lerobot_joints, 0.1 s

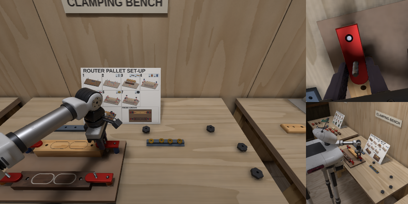R joints -84 99 88 113 81 88 61, 644 206 82, 1 0 -100, -100 0 -1, 30. Torso joints 555. Base. Head 0 37. Camera 257 0 581, 80 0 -60, 0 -100 0
{"j1.pos": -84.2, "j2.pos": 99.0, "j3.pos": 88.4, "j4.pos": 113.2, "j5.pos": 81.3, "j6.pos": 87.7, "j7.pos": 60.7, "grip.pos": 27, "t1.pos": 554.9, "forward.pos": 0.0, "left.pos": 0.0, "turn_left.pos": 0.0, "pan.pos": 0.0, "tilt.pos": 36.7}

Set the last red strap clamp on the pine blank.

{"j1.pos": -84.2, "j2.pos": 98.9, "j3.pos": 88.6, "j4.pos": 113.3, "j5.pos": 81.5, "j6.pos": 87.5, "j7.pos": 60.7, "grip.pos": 45, "t1.pos": 554.7, "forward.pos": 0.0, "left.pos": 0.0, "turn_left.pos": 0.0, "pan.pos": -0.1, "tilt.pos": 36.6}
